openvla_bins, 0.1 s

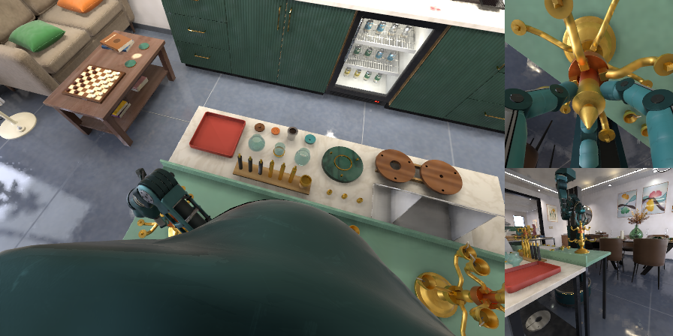R -283 142 698, -1 46 89, 100 8 -3, 26, tips 0 -22 152, 19 11 152, -17 10 151. Base. Camera 1719, 0 -46 -89

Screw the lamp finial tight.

128 128 128 128 128 128 19 128 125 130 132 131 132 124 131 132 128 128 128
